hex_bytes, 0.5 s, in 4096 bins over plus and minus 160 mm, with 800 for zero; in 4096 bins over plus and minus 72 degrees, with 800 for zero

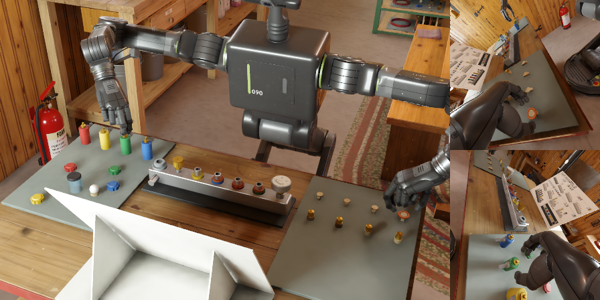R -290 797 1315, 1 100 0, 46 -1 -89, 43, tips 15 18 124, 24 75 125, 6 75 125, -10 40 66, -22 39 59. L 439 849 1027, 0 100 0, 99 0 -15, 42, tips 15 -18 124, 23 -75 126, 6 -75 125, -10 -41 66, -21 -39 60. Base. Camera 896, 0 56 83, 100 0 0

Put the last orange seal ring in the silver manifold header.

8008008008008008008E28008008008008008008008008008008008008008008008087ED8268008008008F9800800800800800800800800800800800800800800800800800800
